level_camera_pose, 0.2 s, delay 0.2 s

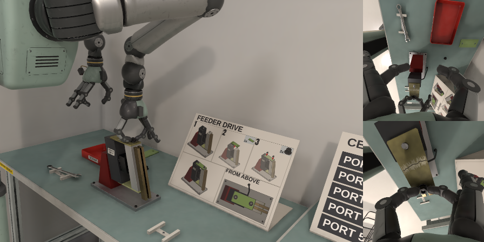R -142 388 1060, 1 100 0, 82 -1 57, 14, tips 0 -17 129, 23 78 145, 0 15 131, -23 83 143. L -312 312 1241, 1 100 0, 65 0 76, 53, tips 0 36 133, 23 -103 129, 0 -35 135, -23 -103 129. Base. Camera 598, 2 28 96, 100 -6 0
R464597515501600500582499557014t500500500i500500500m500500500r500500500 L422578560501600500565500576053t500500500i500500500m500500500r500500500 B500500500

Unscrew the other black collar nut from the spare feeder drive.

R464597515501600500583499556011r500501500 L422578560501600500565500576054t500500499m500499500r500501500
